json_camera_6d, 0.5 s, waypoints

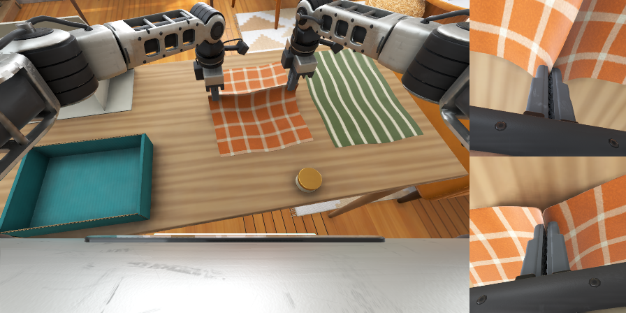R 173 -220 631, 0 46 89, 17 88 -45, 2. L -59 -183 613, 0 45 89, 17 88 -44, 2. Base. Head 0 63. Camera 523, 0 -45 -89
{"right": {"position": [0.173, -0.220, 0.631], "rotation": [0.985, -0.157, 0.075, 0.174, 0.876, -0.449], "gripper": 0.002}, "left": {"position": [-0.059, -0.183, 0.613], "rotation": [0.985, -0.151, 0.078, 0.170, 0.881, -0.442], "gripper": 0.002}, "base": [0.000, 0.000, 0.000], "head": [0.000, 1.100]}

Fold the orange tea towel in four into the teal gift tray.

{"right": {"position": [0.167, -0.247, 0.576], "rotation": [0.985, -0.156, 0.076, 0.173, 0.875, -0.451], "gripper": 0.000}, "left": {"position": [-0.066, -0.210, 0.557], "rotation": [0.985, -0.152, 0.079, 0.171, 0.879, -0.445], "gripper": 0.000}, "base": [0.000, 0.000, 0.000], "head": [0.002, 1.099]}
